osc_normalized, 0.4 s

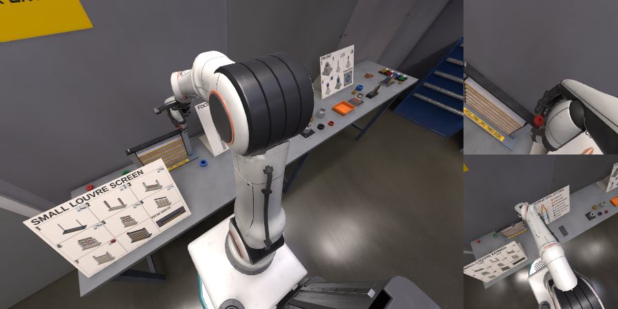R 635 -20 232, 0 -1 -100, 100 6 0, 34, tips 21 39 176, 34 94 178, 9 95 178, -14 57 94, -30 55 85. Base. Head -34 52. Camera 4 114 778, 51 -34 -79, -56 -83 0

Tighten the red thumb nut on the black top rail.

[-0.006, -0.008, 0.004, 0.001, 0.002, 0.512, 0.50, 0.000, 0.000, 0.000, 0.000, 0.000, 0.000, 0.000, 0.000, 0.000, 0.000, 0.000, 0.000, 0.000, 0.000, 0.000, 0.000, 0.000, 0.000, 0.000, 0.000]
